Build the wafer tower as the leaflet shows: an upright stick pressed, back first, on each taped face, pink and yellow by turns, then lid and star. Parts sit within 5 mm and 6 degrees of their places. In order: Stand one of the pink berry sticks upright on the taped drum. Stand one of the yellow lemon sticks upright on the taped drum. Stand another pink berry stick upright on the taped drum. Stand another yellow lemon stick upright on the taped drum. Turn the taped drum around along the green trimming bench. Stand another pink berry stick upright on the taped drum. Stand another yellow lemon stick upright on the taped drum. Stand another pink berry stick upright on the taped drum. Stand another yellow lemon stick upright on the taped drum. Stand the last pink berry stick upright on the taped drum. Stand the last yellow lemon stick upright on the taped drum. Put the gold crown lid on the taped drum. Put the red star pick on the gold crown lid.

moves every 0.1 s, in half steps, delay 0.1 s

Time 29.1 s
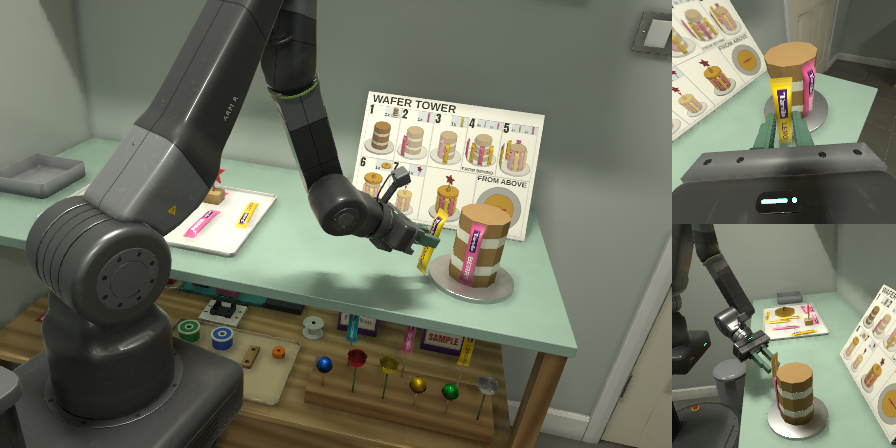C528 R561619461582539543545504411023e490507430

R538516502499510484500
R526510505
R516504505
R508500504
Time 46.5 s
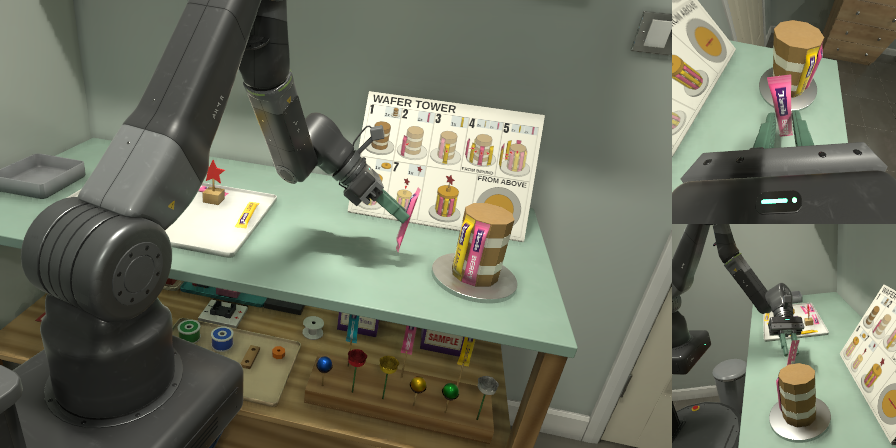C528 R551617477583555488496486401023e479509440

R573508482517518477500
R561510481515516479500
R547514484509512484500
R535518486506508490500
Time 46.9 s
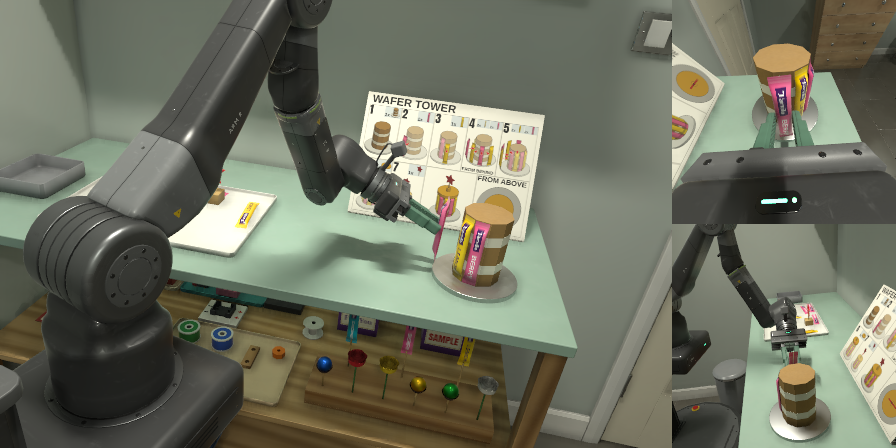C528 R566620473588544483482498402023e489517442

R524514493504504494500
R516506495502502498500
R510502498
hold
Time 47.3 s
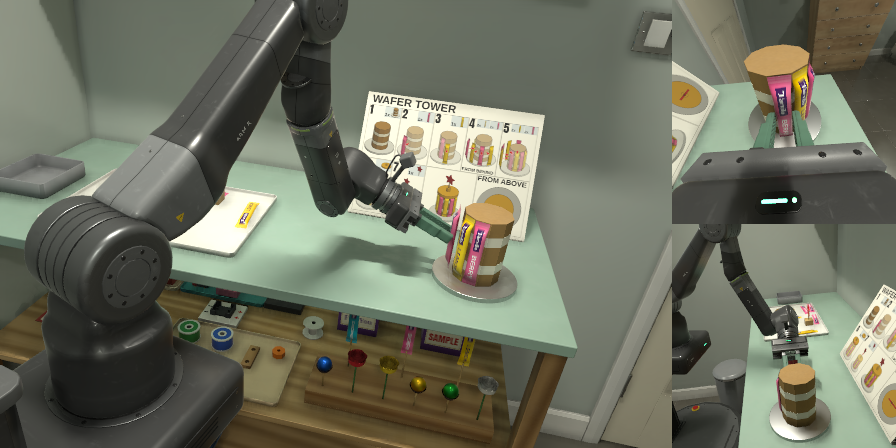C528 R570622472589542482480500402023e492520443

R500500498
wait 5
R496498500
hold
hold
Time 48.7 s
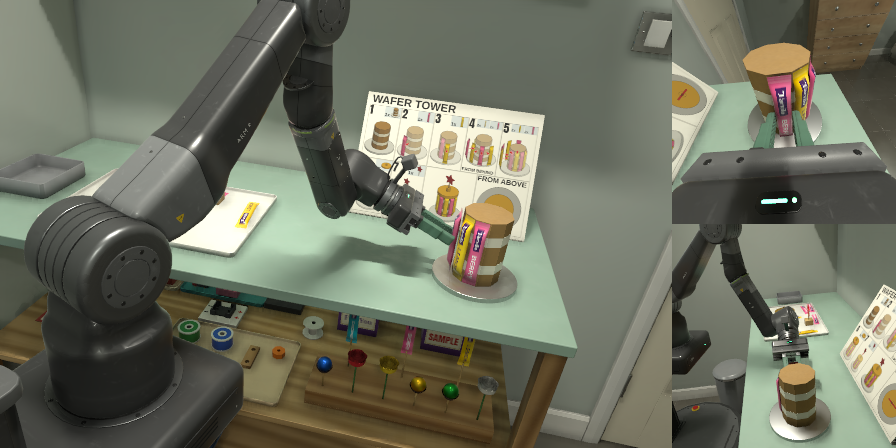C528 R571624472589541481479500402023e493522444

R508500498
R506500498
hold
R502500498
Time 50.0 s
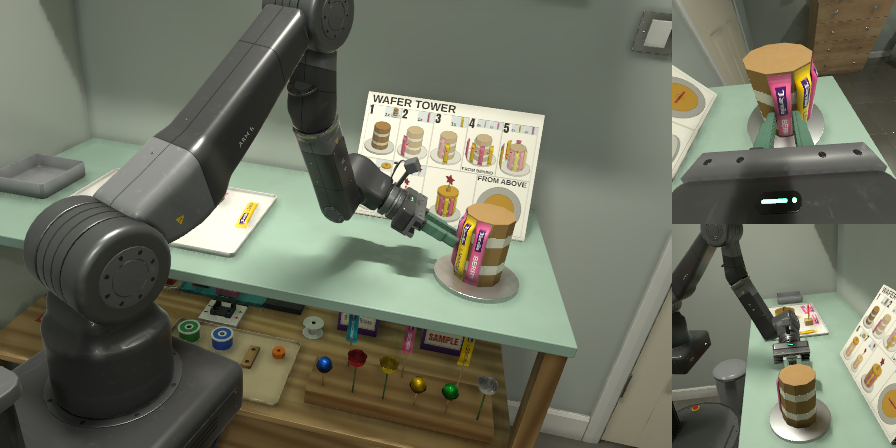C528 R573624472590540481480500402023e495523444

hold
hold
hold
hold
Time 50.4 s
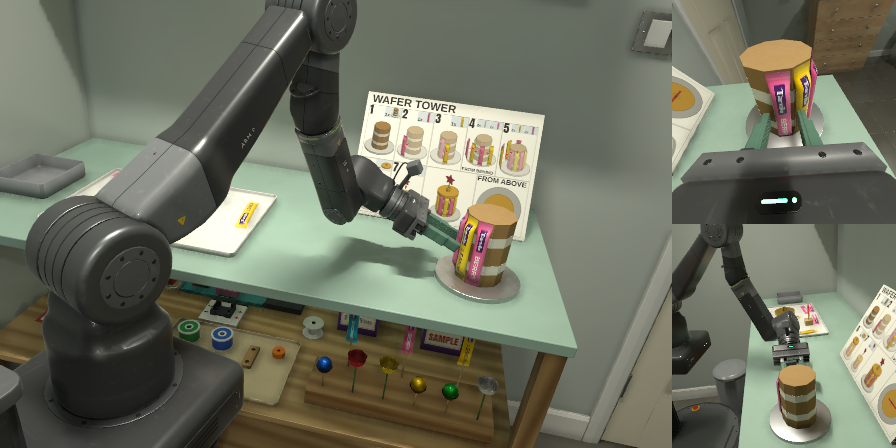C528 R574625471589541481479500402038e496523443

hold
hold
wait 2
R494496500
R486494499
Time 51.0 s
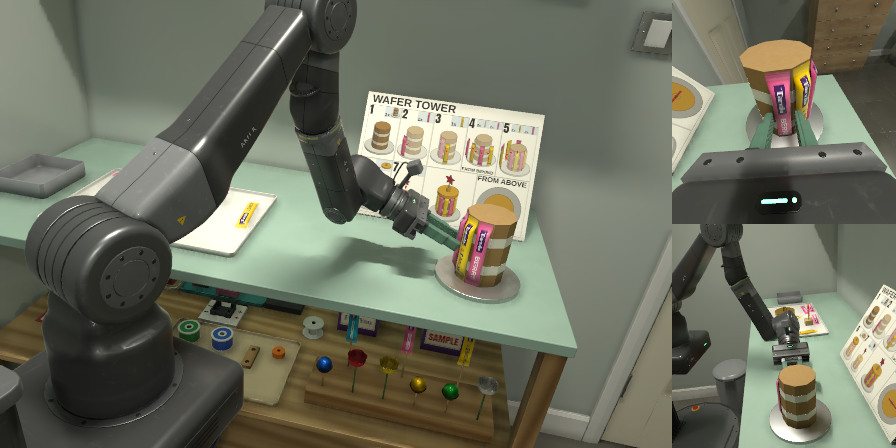C528 R573625471589541481479500402030e495523443

R476492499
R470490501500500502500
R468484504494498508500
R466478506491494514503
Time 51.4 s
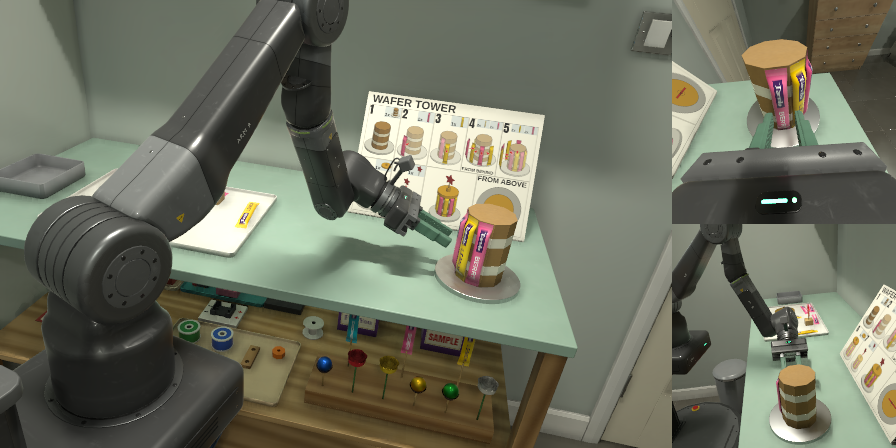C528 R567623472588543481480497402030e491520443

R460478510487492519500
R453482516485488523500
R445488519485486525500
R441492519485484527500
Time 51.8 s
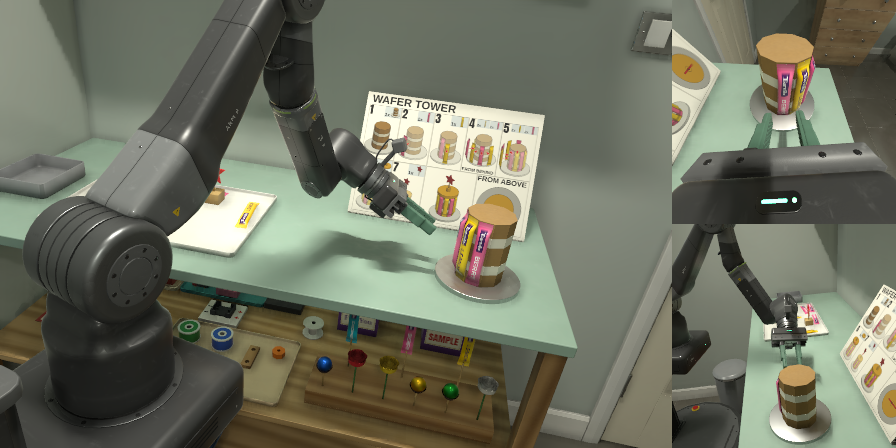C528 R557619475582555483490485402033e482512441

R437494519485482527500
R433494519487480527500
R433496521489478527500
R437498521489476525500
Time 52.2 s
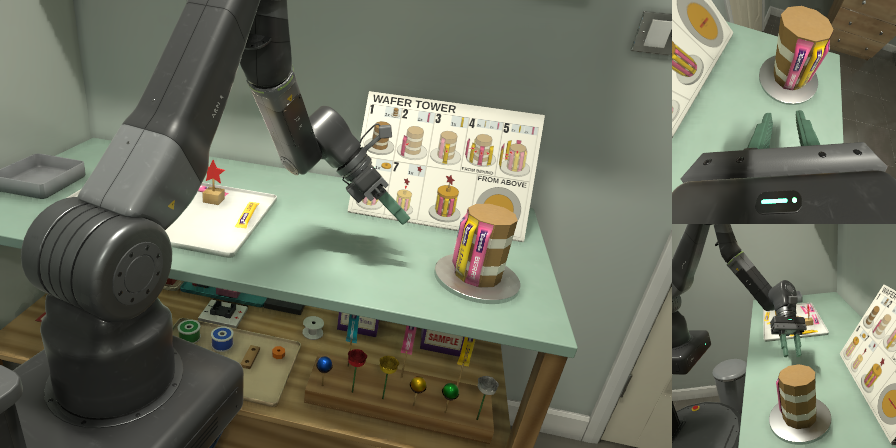C528 R541618481570571490513474404033e473506438

R437498519491476524500
R437498519493474524500
R437500519495474524500
R437504521495472522500
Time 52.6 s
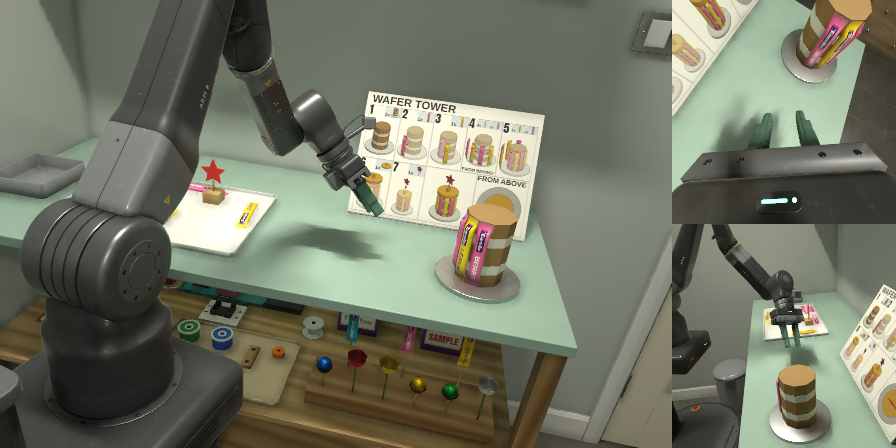C528 R529618484559581498533473410033e466501435

R437506523495472522500
R435506521497472522500
R433504523499470520500
R433504521501468518500
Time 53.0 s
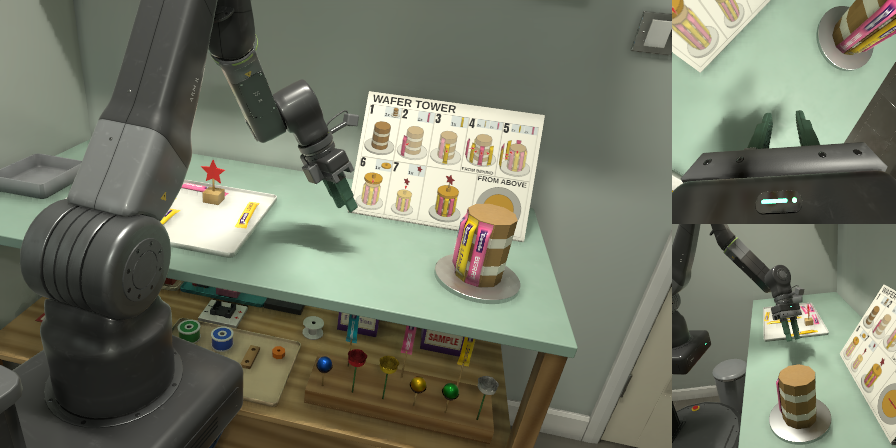C528 R513620491543590509559479422033e461498433

R435504521501468518500
R437504519503470518500
R435506523505468516500
R435506525505468516500
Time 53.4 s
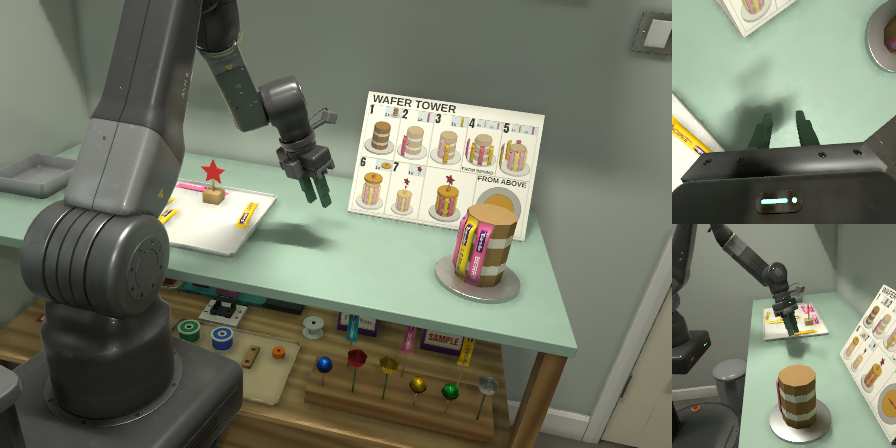C528 R499621496528594520579489439033e456496431

R433504525507468514500
R431504523509466512500
R429506523509466512500
R429510523508466510500
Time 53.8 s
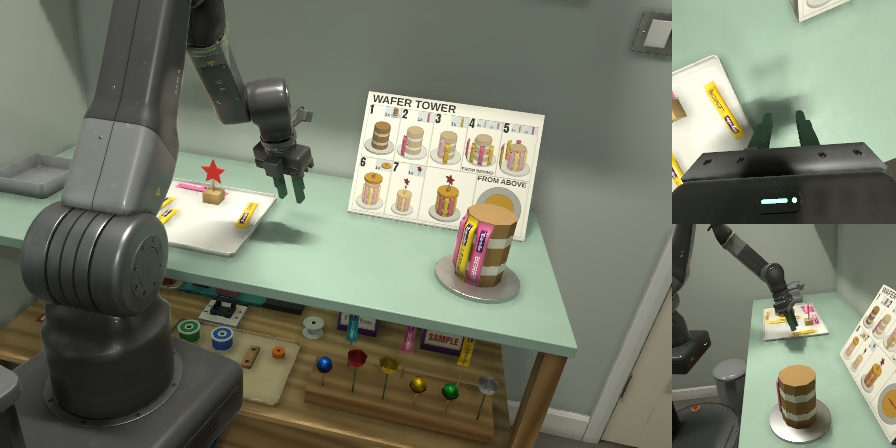C528 R485623501516594529591498458033e452496431

R427510524510466508500
R427510524512468507500
R435514523512470505500
R443518523510474504500
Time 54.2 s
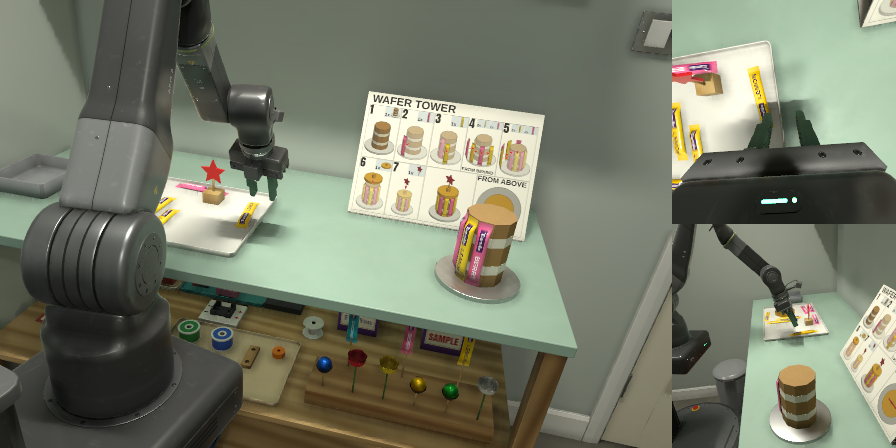C528 R470626506503592539598505481033e448497433

R457524522506482502500
R471524519504488500500
R486516509
R496506500502498502500
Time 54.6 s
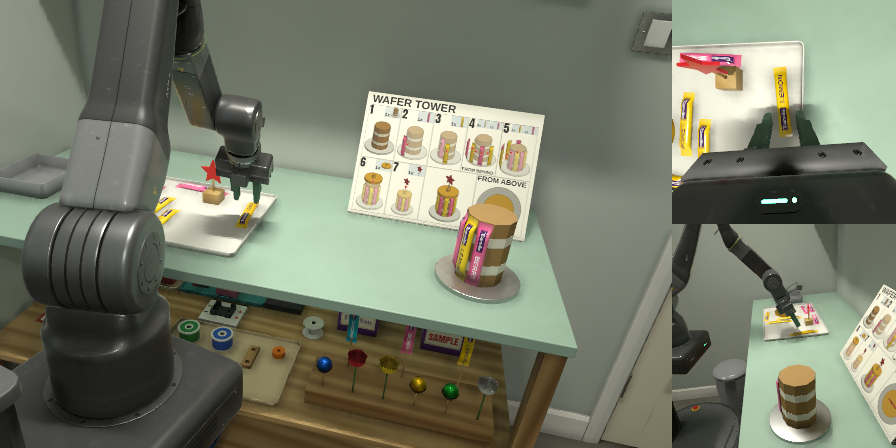C528 R463631511498590543599506491033e446500437

hold
R500498498
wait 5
R502500498
hold
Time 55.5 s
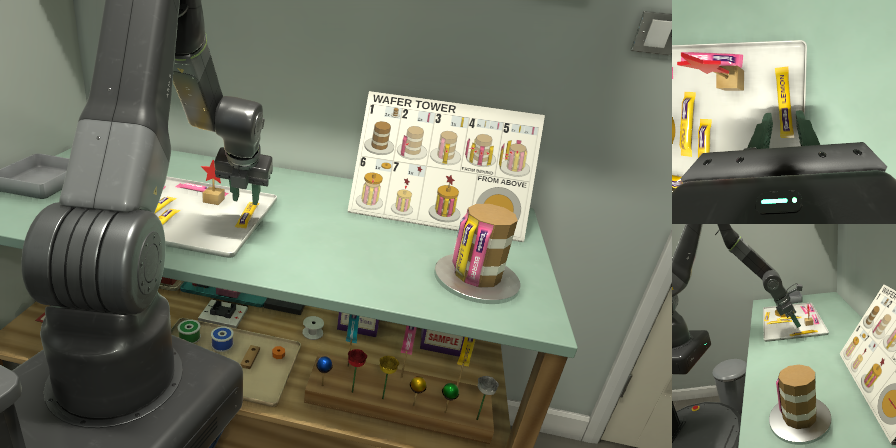C528 R463631511498590543599507491033e446500438

hold
hold
R498520504500498500500
R497540512
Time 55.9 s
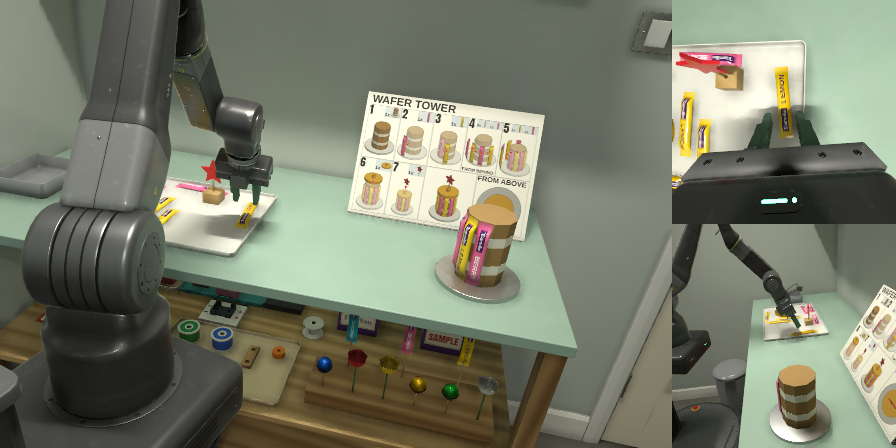C528 R463632511497590543599507492033e446501439

R497542516
R499530512
R500520506
R500512504
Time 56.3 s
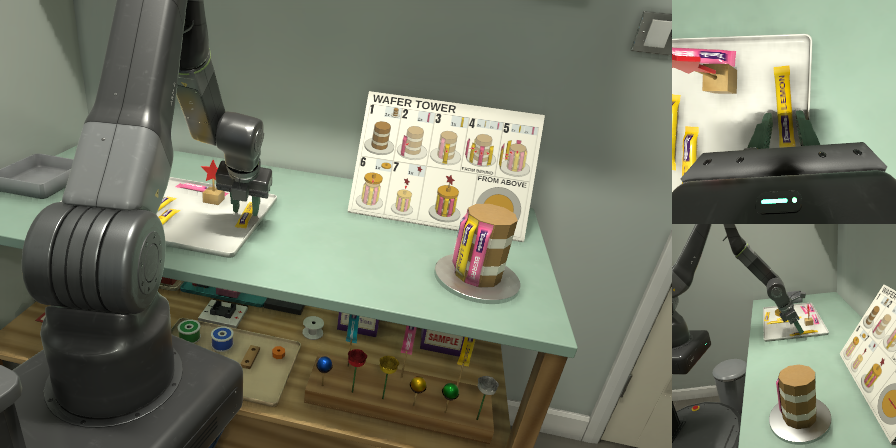C528 R462640514497590543599507492033e446507446

hold
R500500498
R502500498500500500485
hold
R500498498
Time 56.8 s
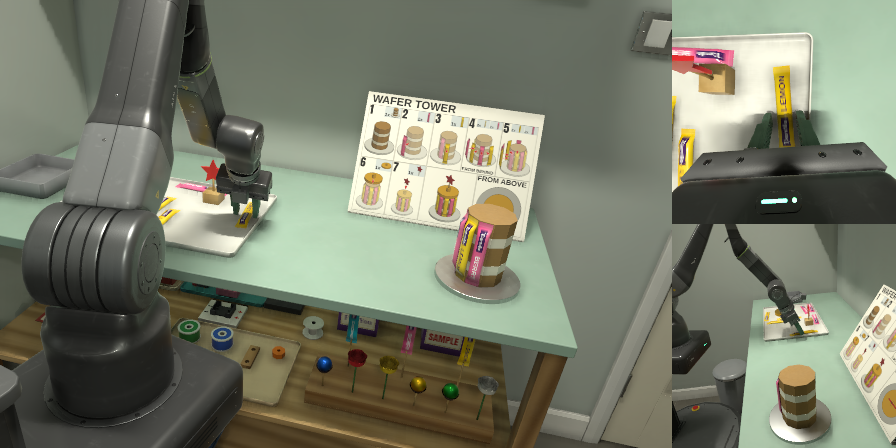C528 R463641515497590543599507492030e447507446

hold
hold
hold
R506478498498498498500
R516460495494496496500
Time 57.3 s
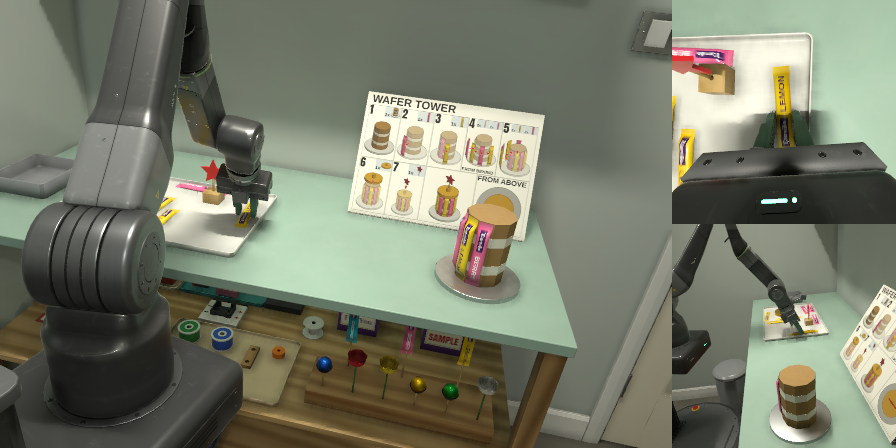C528 R463639515498591542600506493023e446506445

R532456490488494495500
R547462486480492493500
R561464481474488491500
R571466475469486487500
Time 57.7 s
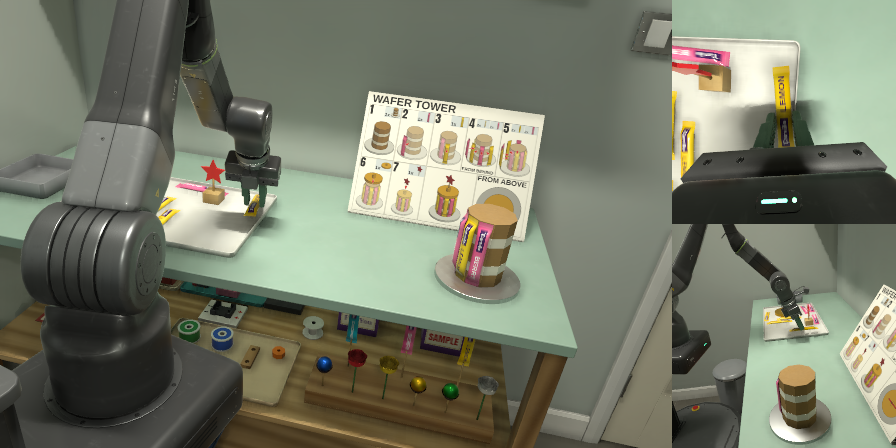C528 R473631512500596529600500499023e451503440

R579470472467486488500
R583472474465486488500
R585478474465486488500
R587482472467486486500
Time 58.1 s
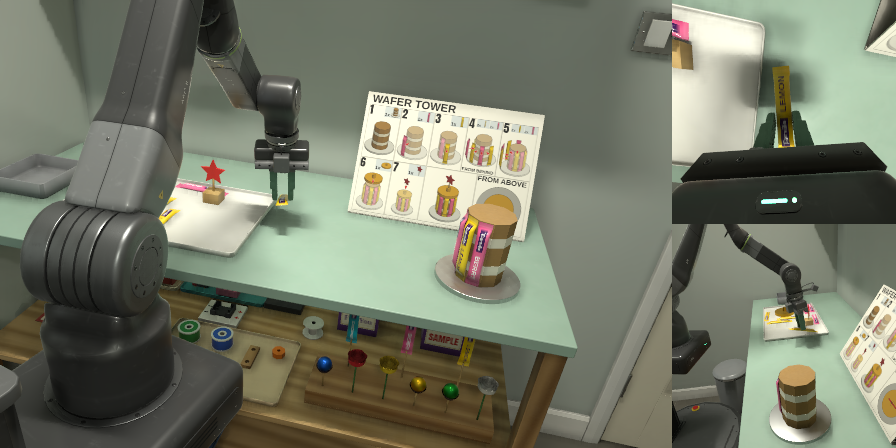C528 R488625507506600507599493510023e457504442

R587484474467484486500
R587486476467484486500
R587488474467486488500
R587488472465486488500
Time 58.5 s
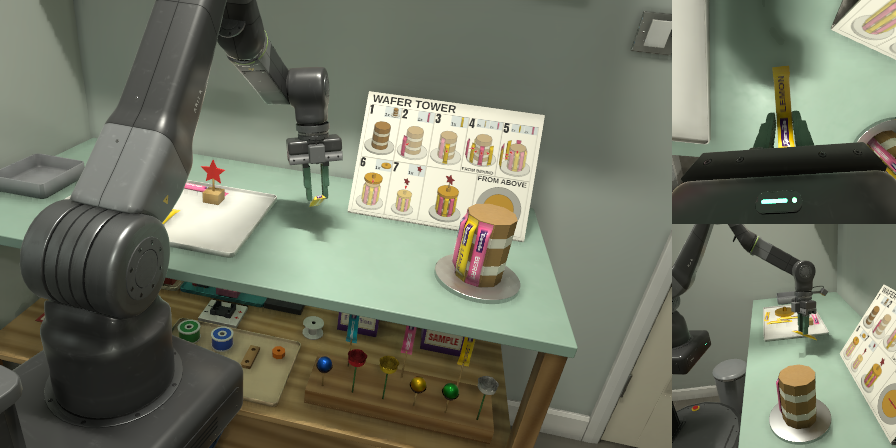C528 R507622502516597484596488524023e464510446

R587488474465484486500
R585490478467484486500
R585490478467486486500
R585490478467486488500
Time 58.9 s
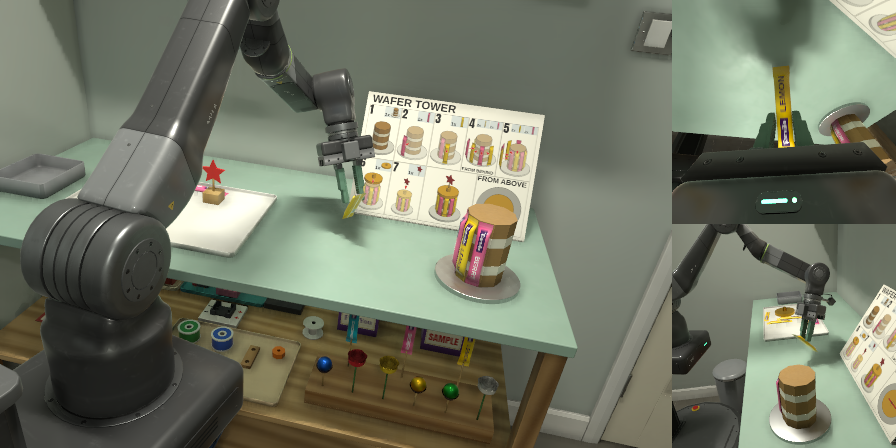C528 R527620497528588462592487538023e472519453

R587492476467484488500
R587494476467484486500
R585494478467484486500
R581494480467484488500
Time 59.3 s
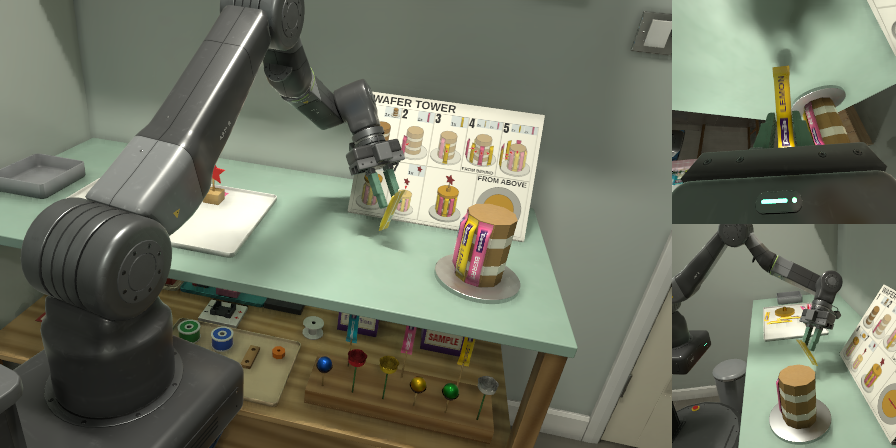C528 R546618492541573446585489551023e480530457

R581496476467486488500
R579500474467486486500
R571506473471486487500
R561510473475488489500
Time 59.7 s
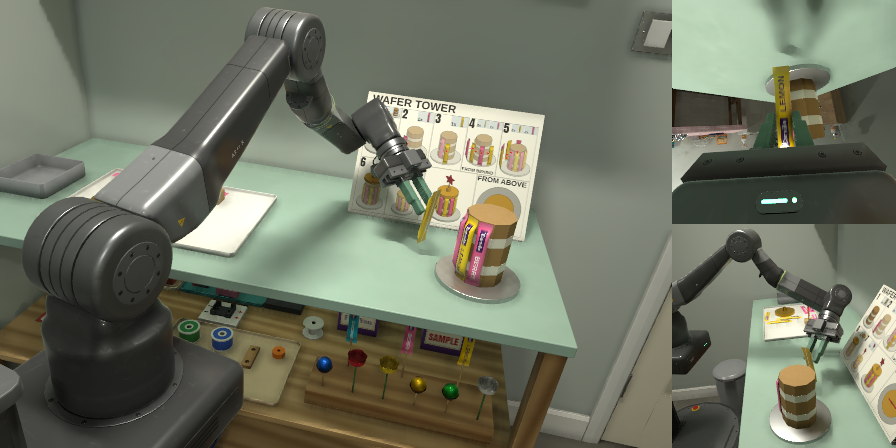C528 R564618487554554435579496562023e489541460

R547516476482490493500
R535520480488492495500
R523512485494496496500
R513506485
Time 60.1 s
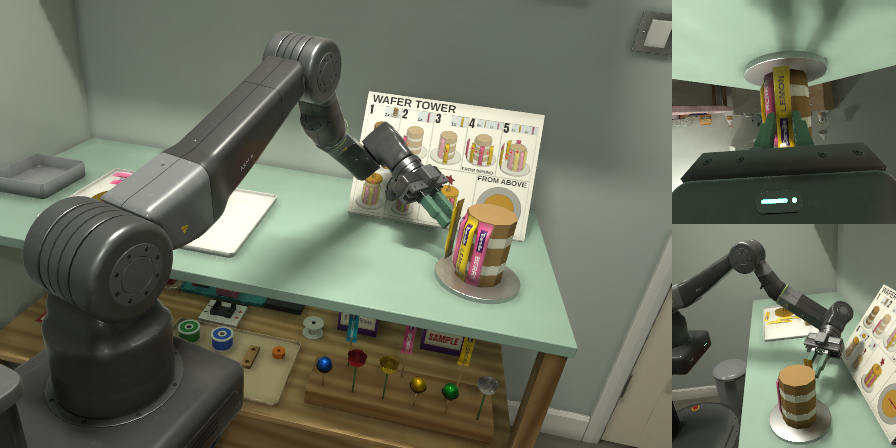C528 R574622482560543433574500567023e494547460

R508502490
R506500494
R502500496
hold
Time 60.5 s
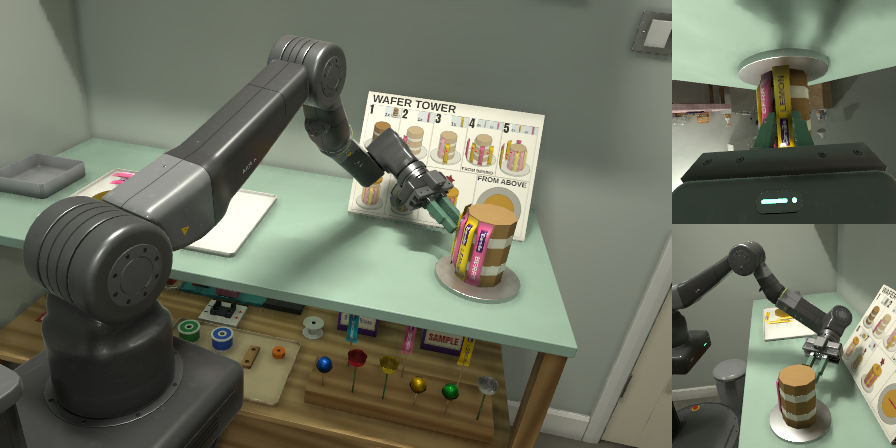C528 R576622481560542432574500567023e495547459

hold
hold
R500500494
R502500490
R504502490
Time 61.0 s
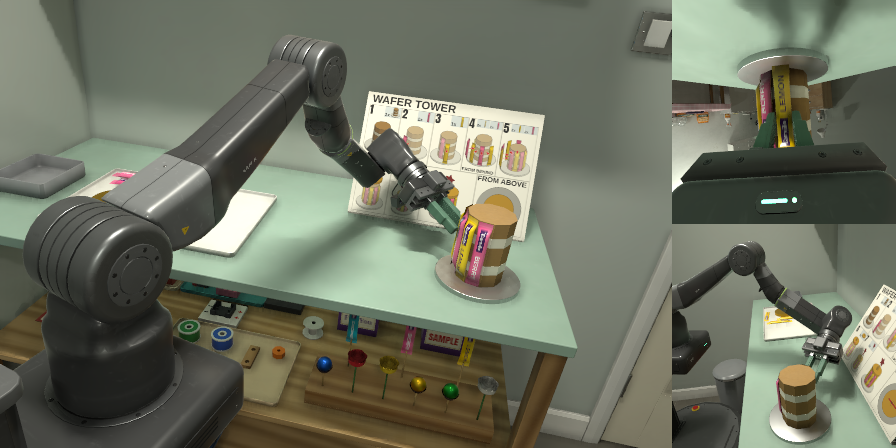C528 R576622480561542433574500567023e495547459

R504502490
R506502490
R506504490
R504504492
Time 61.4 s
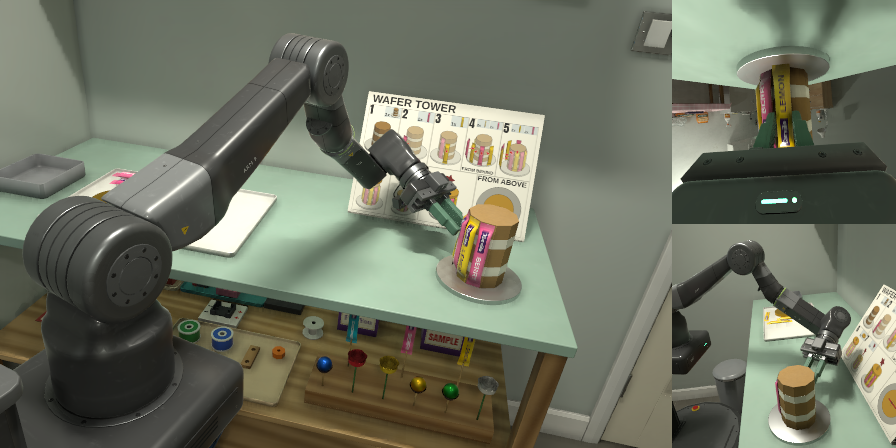C528 R577622479561542433574500567023e496546458

R502504492
hold
R502506494
R502508494
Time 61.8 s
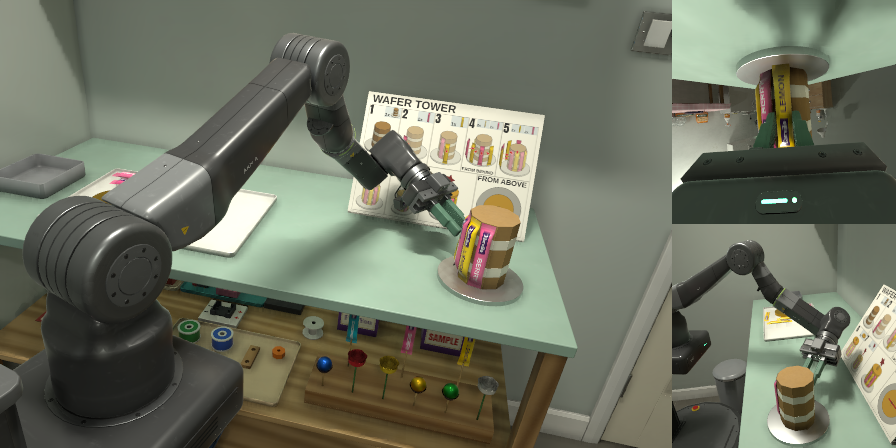C528 R577622478561542433574500567023e496546458

R504510494
R504510492502498502500
R506508492502498502514
R506508492502500502507
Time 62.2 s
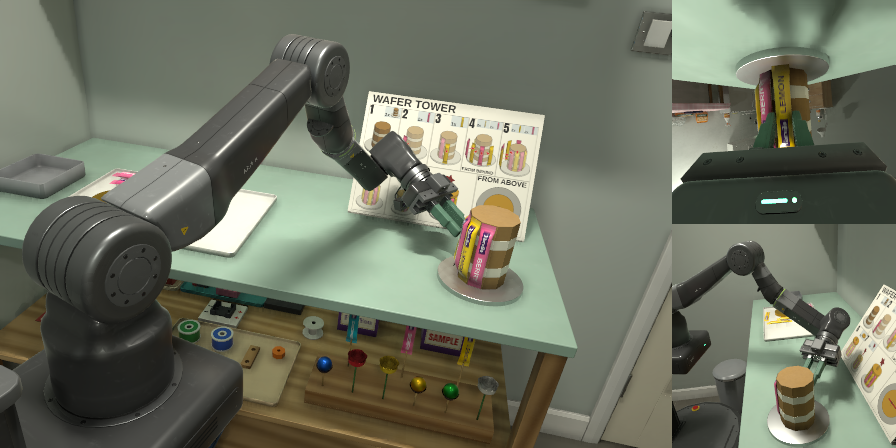C528 R577623478562542433574500568023e496546458

hold
hold
hold
hold
